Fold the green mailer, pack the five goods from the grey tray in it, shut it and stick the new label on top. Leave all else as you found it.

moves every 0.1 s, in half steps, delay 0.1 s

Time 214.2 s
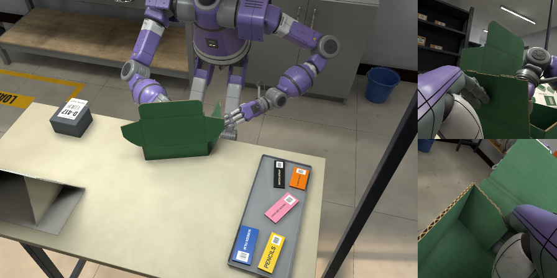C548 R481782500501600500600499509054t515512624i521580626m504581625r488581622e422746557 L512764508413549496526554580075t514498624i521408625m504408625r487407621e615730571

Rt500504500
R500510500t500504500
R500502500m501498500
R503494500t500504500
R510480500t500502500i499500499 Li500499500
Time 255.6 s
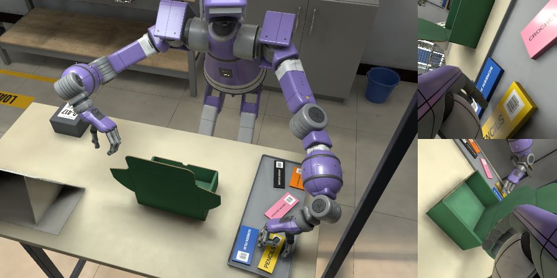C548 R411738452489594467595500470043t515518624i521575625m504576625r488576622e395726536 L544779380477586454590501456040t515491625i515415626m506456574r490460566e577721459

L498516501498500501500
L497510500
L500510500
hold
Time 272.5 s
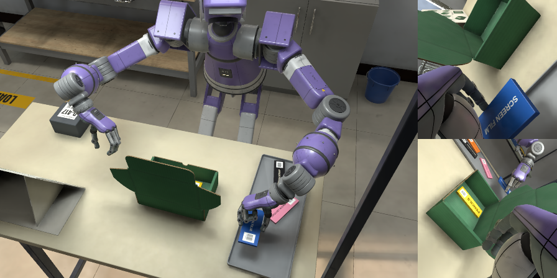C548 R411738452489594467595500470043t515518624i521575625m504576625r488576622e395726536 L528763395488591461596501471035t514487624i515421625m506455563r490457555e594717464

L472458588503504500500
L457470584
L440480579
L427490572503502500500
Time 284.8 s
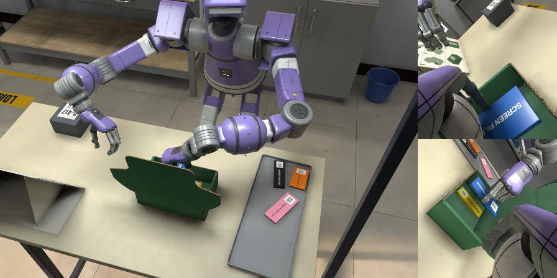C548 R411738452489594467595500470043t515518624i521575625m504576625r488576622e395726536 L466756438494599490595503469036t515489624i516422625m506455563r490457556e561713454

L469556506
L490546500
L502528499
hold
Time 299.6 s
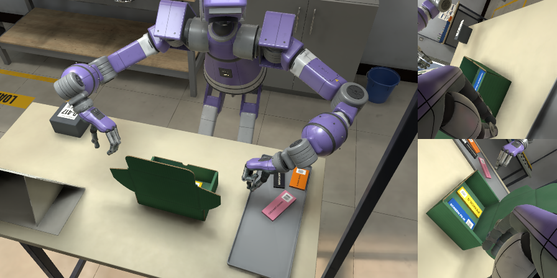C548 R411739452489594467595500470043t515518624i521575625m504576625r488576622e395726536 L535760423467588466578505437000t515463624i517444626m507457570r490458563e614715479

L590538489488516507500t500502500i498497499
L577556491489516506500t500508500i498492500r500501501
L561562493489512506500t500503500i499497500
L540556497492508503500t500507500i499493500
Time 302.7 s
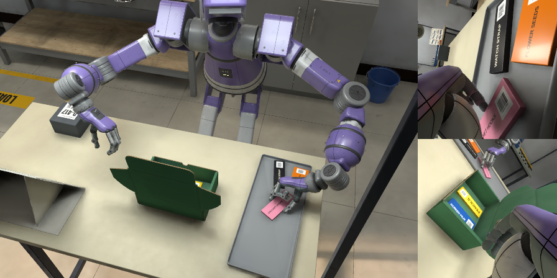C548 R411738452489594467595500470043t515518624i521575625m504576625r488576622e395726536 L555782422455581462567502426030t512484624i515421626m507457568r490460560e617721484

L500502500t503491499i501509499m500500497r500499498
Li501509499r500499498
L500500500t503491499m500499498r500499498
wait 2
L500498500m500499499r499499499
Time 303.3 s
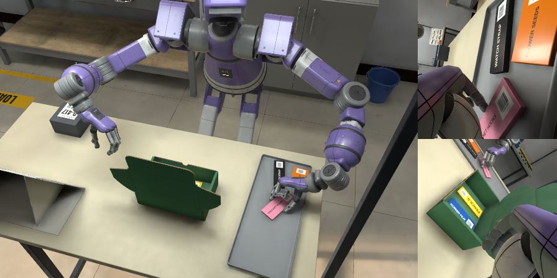C548 R411738452489594467595500470043t515518624i521575625m504576625r488576622e395726536 L555782422456581462567502426029t513483624i515423625m507456564r490458557e617721484

L500492500
L500488500
L502484499
L500482500
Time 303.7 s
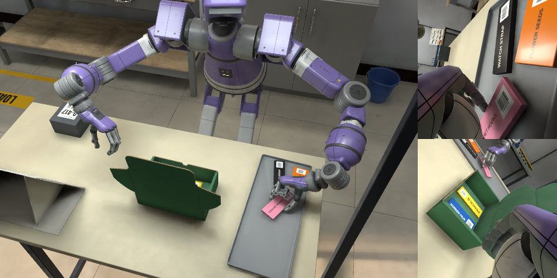C548 R411738452489594467595500470043t515518624i521575625m504576625r488576622e395726536 L555780422456581462567502426029t515483624i515423625m507455563r489457556e617720485

L500480500t499491499
L500480500
L500482500
L500488500
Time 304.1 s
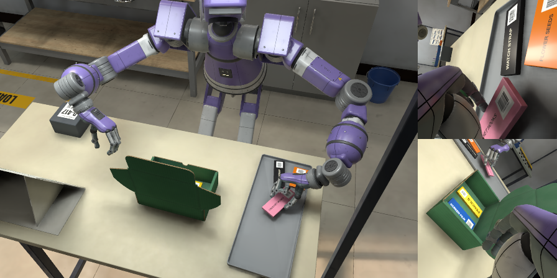C548 R411738452489594467595500470043t515518624i521575625m504576625r488576622e395726536 L555776422456581462567502426029t513483624i515423625m507455563r489457556e618719485

hold
hold
hold
L489484499500494500500e503488500
L476466498500490500500e507480502
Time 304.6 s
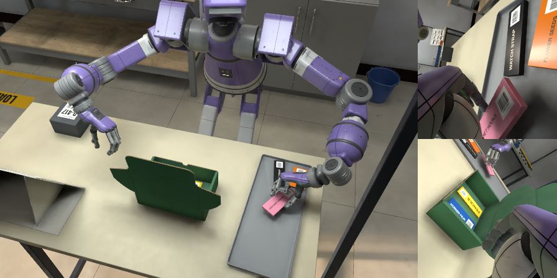C548 R411738452489594467595500470043t515518624i521575625m504576625r488576622e395726536 L555775422456581462567502426029t513483624i515423625m507455563r489457556e618718485

L459446499500484500500
L446440502501482502500
L431442503501478502500
L421454506501476502500
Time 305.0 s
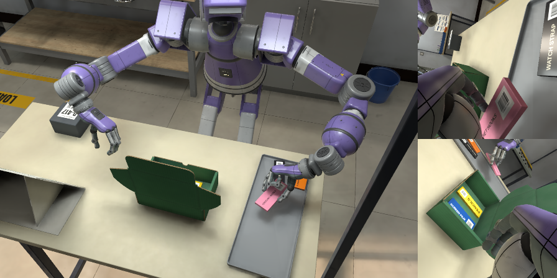C548 R411738452489594467595500470043t515518624i521575625m504576625r488576622e395726536 L546764422460581458575503434029t513483624i515423625m507455563r489457556e619714485

L413468509500476500500
L410476511500476500500
L409482513501476502500e478500474
L410486514501478502500
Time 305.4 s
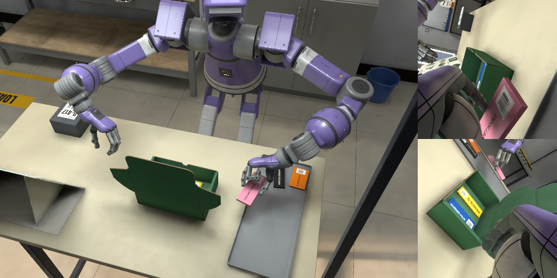C548 R411738452489594467595500470043t515518624i521575625m504576625r488576622e395726536 L529758423469582452586503449029t513483624i515423625m507455563r489457556e617714482

L411488513500478500500
L411492513500480500500
L410494514501482502500
L407498517501484502500
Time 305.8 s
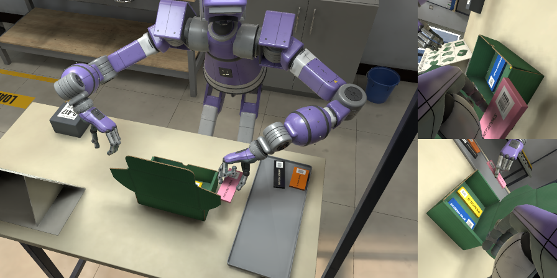C548 R411738452489594467595500470043t515518624i521575625m504576625r488576622e395725536 L508756426477582448593503463029t513483624i515423625m507455563r489457556e607716473

L408500518500488500500
L409500520e433516459
L413504522
L418512521498498501500
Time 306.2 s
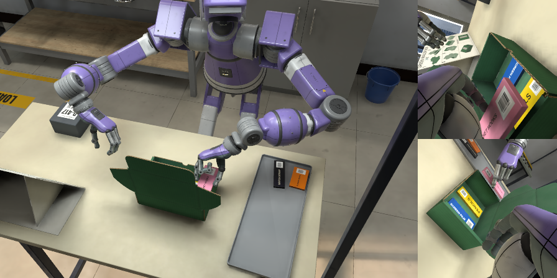C548 R411739452489594467595500470043t515518624i521575625m504576625r488576622e395725536 L492756429480582446595503468029t513483624i515423625m507455563r489457556e596719466

L434536516
L453560508
L478562502
L493548501
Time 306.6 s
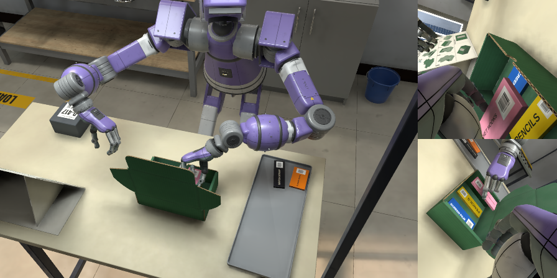C548 R411738452489594467595500470043t515518624i521575625m504576625r488576622e395726536 L479766432480582446595503469029t513483624i515423625m507455563r489457556e584727463

L500524500
L500508500
hold
L500500500
L502502499
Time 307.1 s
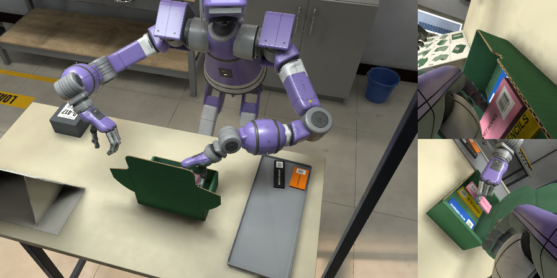C548 R411738452489594467595500470043t515518624i521575625m504576625r488576622e395726536 L479769432480582446595503469029t513483624i515423625m507455563r489457556e583729464

L502510499
L503520500
L501534502t499491499i501509499
L503542500
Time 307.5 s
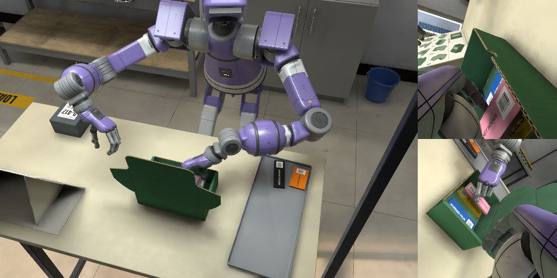C548 R411738452489594467595500470043t515518624i521575625m504576625r488576622e395726536 L479772432480582446595503469029t513483624i515423625m507455563r489457556e584730464

L502536499
L502526499
L500516500
L500510500
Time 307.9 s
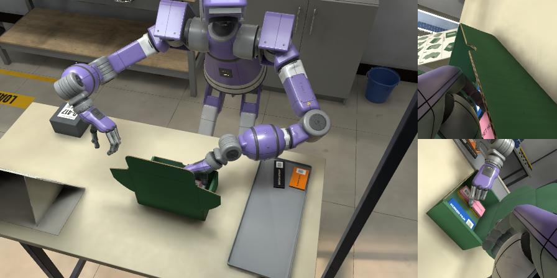C548 R411738452489594467595500470043t515518624i521575625m504576625r488576622e395726536 L480778432480582446595503469029t512483624i515423625m507455563r489457556e583733466

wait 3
Lt501496500i501505500
Lt501500500i500501500
Lt500501500i500499500
Lt500501500i500498500
Lt500502500i500498500
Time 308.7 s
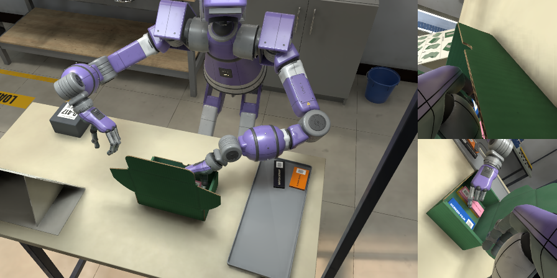C548 R411738452489594467595500470043t515518624i521575625m504576625r488576622e395726536 L480779432480582446595503469032t512485624i516420626m507455563r489457556e583733466

Lt500503500i500497500
Lt501507500i500494500m500501504r500502504
Lt502506500m500500506r500501505
Lt502504500m500500506r501501505
Lm500500506r501501505
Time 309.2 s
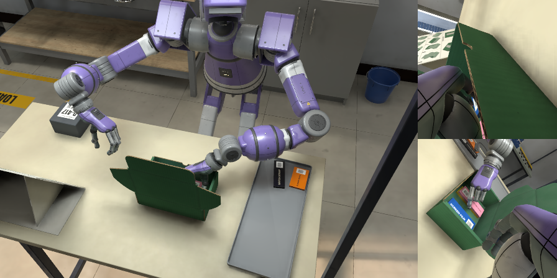C548 R411738452489594467595500470043t515518624i521575625m504576625r488576622e395726536 L480779432480582446595503469041t514491624i516415626m507455569r490458560e583733466

Lt501501500i499500500m500501505r500501505
Lt501500500r500501504
hold
Lm500500501
hold
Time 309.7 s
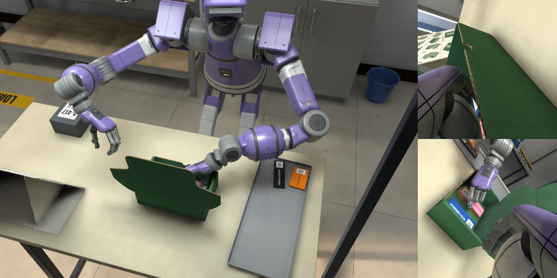C548 R411738452489594467595500470043t515518624i521575625m504576625r488576622e395726536 L480779432480582446595503469041t515492624i515415626m507456574r490460566e583733466

L501488502
L501466504
L504438505
L509414508e512454483
L525408509
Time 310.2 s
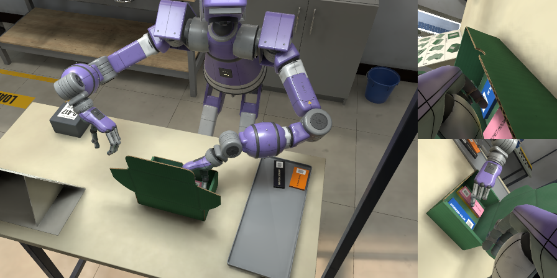C548 R411738452489594467595500470043t515518624i521575625m504576625r488576622e395726536 L480773432480581446595503469041t515492624i515415626m507456574r490460566e584731465

L547418509502498499500
L573442509
L592470507502496499500
L601492510500494500500
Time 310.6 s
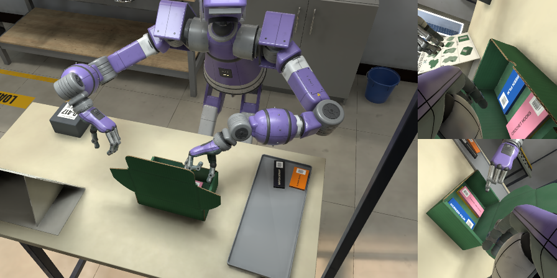C548 R411738452489594467595500470043t515518624i521575625m504576625r488576622e395726536 L489756434481582446595503470041t515492624i515415626m507456574r490460566e593721465

L604506513500494500500
L602512517502494499500
L600512521502494499500
L599514527502494499500
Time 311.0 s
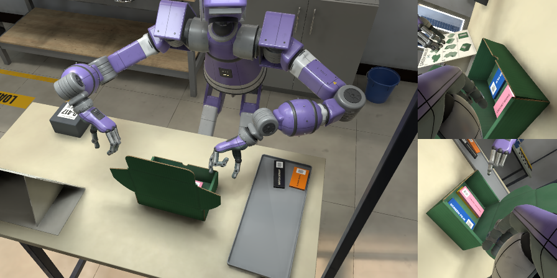C548 R411738452489594467595500470043t515518624i521575625m504576625r488576622e395726536 L513756438483582445597503475041t515492624i515415626m507456574r490460566e616714481

L597514531502494499500
L598518535502494499500
L598518538502494499500
L593522539502494499500
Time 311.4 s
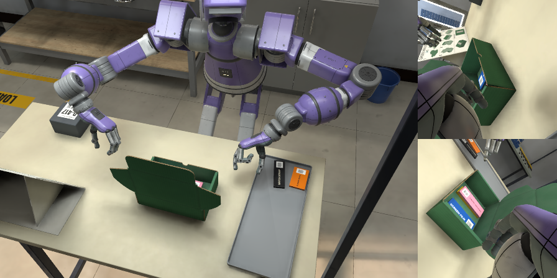C548 R411738452489594467595500470043t515518624i521575625m504576625r488576622e395726536 L533759444486582445598503479041t515492624i515415626m507456574r490460566e629703499

L593526539502494499500
L587536537500494500500
L581550536500494500500
L563558529t500499500
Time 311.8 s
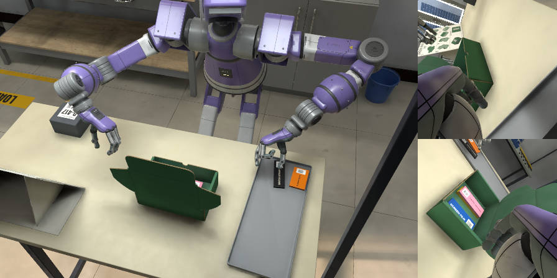C548 R411738452489594467595500470043t515518624i521575625m504576625r488576622e395726536 L550764451488582444598502483041t515492624i515415626m507456574r490460566e633694511

L539552518502498499500t501491500i501508500m500500499r500500499
L519536508500498497500t500498500i500502500m499500500r500500501
L508518504t500494500i500505500r500500501
L501504502500500500500t500501500i500499500m500500501
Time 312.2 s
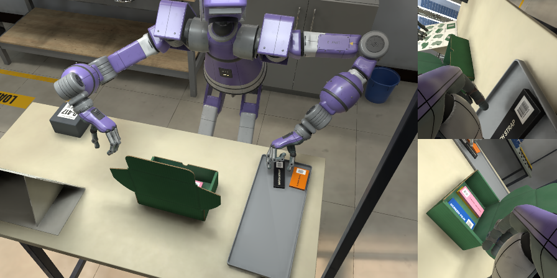C548 R411738452489594467595500470043t515518624i521575625m504576625r488576622e395726536 L559774456490583444599502485034t516487624i515420626m506456574r490460565e634691515

L500500500t500501500
Lt500502500
hold
hold
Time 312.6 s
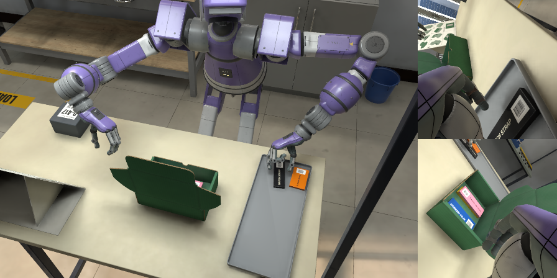C548 R411738452489594467595500470043t515518624i521575625m504576625r488576622e395726536 L559775456490583444599502485035t515488624i515419626m506456575r490460567e634691515

L500512500
L500524500
L498530501
L499528498
L500522500
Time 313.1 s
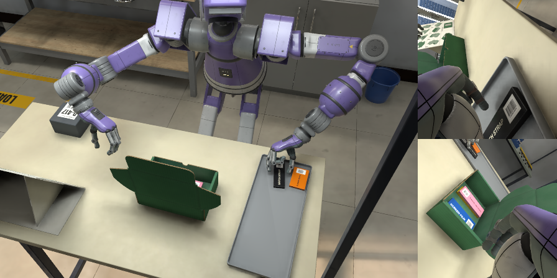C548 R411738452489594467595500470043t515518624i521575625m504576625r488576622e395726536 L559779456490583444599502485035t515488624i515419626m506456575r490460567e634693513

L500516500
hold
L500508500
hold
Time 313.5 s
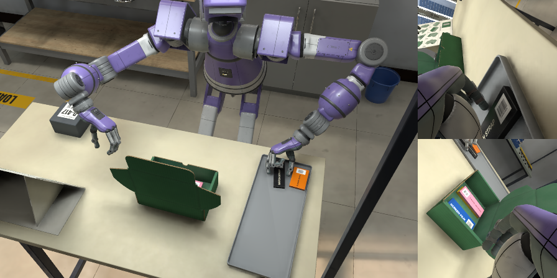C548 R411738452489594467595500470043t515518624i521575625m504576625r488576622e395726536 L559782456490582444599502485035t513488624i515419626m506456575r490460567e634695511

Lt503500501
L499506498t503497501i500503500
Lt503497500i501503500r500500499
L499504498t503493499i501507499m500500498r500500498
Lt503490499i501509499m500500497r500500497
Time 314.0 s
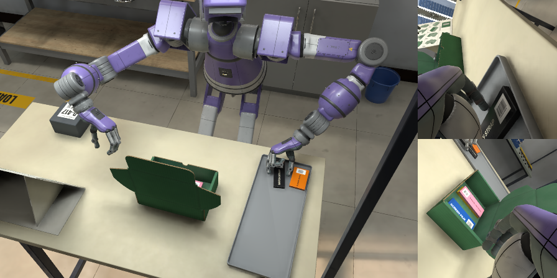C548 R411738452489594467595500470043t515518624i521575625m504576625r488576622e395726536 L559782456490582444599502485034t512487624i514419626m506456575r490460566e634695511

Li501509499m500500497r500500497
Lt503492500i501507500m500500497r500500497
Lt503493500i501506500m500500497r500500497
Lm500500497r500500497
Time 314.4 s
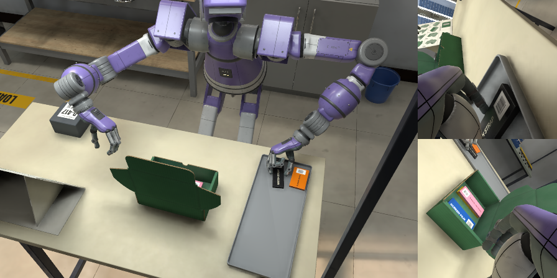C548 R411738452489594467595500470043t515518624i521575625m504576625r488576622e395726536 L559782456490582444599502485023t513480624i515427625m506456571r490460563e634695511

Lt503492499i501507499m500500497r500500497
Lt503491499i501508499m500500497r500499497
hold
Lm500500497r500499498
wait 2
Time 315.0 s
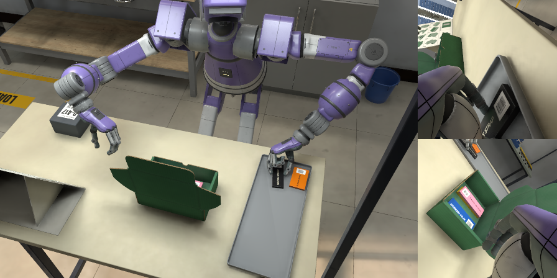C548 R411738452489594467595500470043t515518624i521575625m504576625r488576622e395726536 L559782456490582444599502485022t513479624i515428625m506456565r490459557e634695511

L500500500t503491499i501508499m500499498r500499499
L502494499
L502490499
L500484500t501494499i501506499
L498482501t499496499i500505499m500501502r500500502
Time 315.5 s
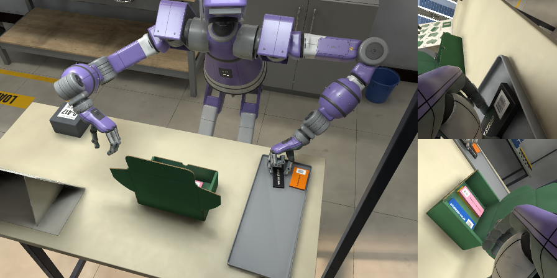C548 R411738452489594467595500470043t515518624i521575625m504576625r488576622e395726536 L559781456490583444599502485022t515478624i515427625m506455563r490458556e634694512

L497480500m500501504r500501503
L499480498e504496512
L500482500m500500503r500501502
L500488500
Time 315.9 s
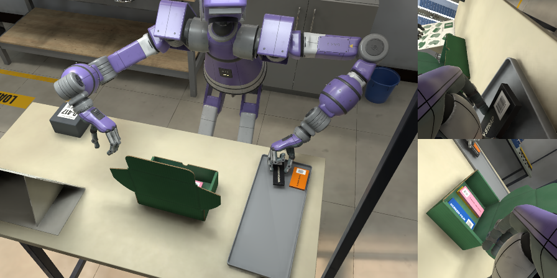C548 R411738452489594467595500470043t515518624i521575625m504576625r488576622e395726536 L559776456490583444599502485022t514479624i515428625m506456566r490458559e634692515

hold
hold
hold
L492482493
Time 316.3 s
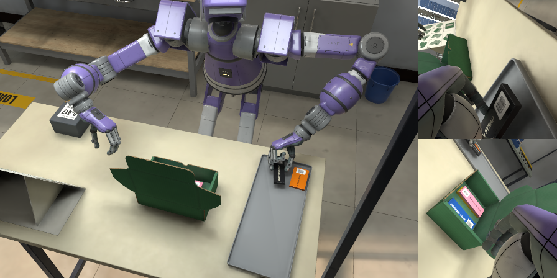C548 R411738452489594467595500470043t515518624i521575625m504576625r488576622e395726536 L559775456490583444599502485022t514479624i515428625m506456567r490459560e634692515

L482460486500502500500
L466442476500506500500
L453438468500506500500
L435446462500508500500
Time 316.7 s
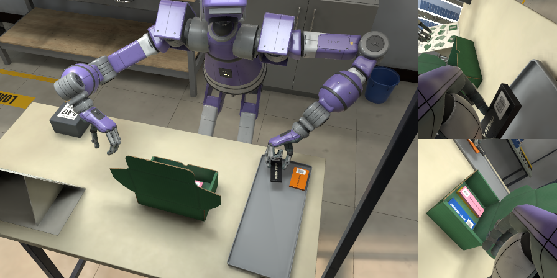C548 R411738452489594467595500470043t515518624i521575625m504576625r488576622e395726536 L554767452489582445598502483022t514479624i515428625m506456568r490459560e634692514

L424460460500508500500
L414470458501506502500
L411478457501506502500
L410484459498506501500
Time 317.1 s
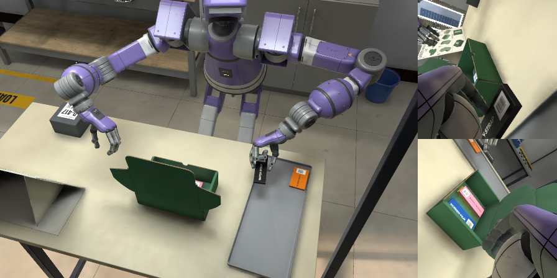C548 R411738452489594467595500470043t515518624i521575625m504576625r488576622e395726536 L538759444486583446598502478022t514479624i515428625m506456568r490459560e631700502

L409488461498508501500
L406490464t499494499i501505499e438544417
L409490467500506500500t499493499i502506499
L408492473500506500500t499492499i501507499m500500499r500499499
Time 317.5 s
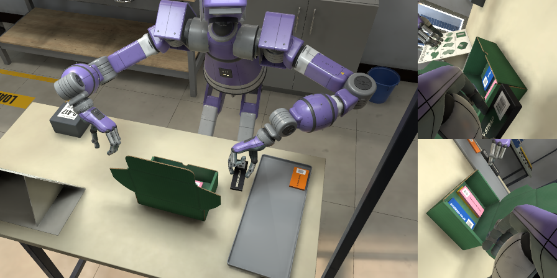C548 R411738452489594467595500470043t515518624i521575625m504576625r488576622e395726536 L519757436483583447596503474022t513479624i515428625m506456568r490459560e620712485

L409496477498506501500t500492499i501508499m500500498r500499498
L407498484498506501500t501493499i501507499
L403500489t501492499i501508499m500500498
L400502499t502491498i501509498m500499498r500499499
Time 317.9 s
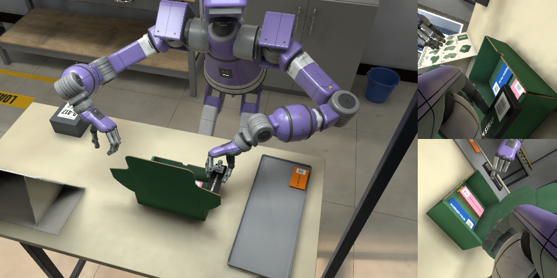C548 R411738452489594467595500470043t515518624i521575625m504576625r488576622e395726536 L500756432480583447595503469021t512478624i516428625m506456566r490458558e604718471

L404508506500502500500m500499498r500499498
L423530509
L446556506t501491499m500500499e453530491
L471562502
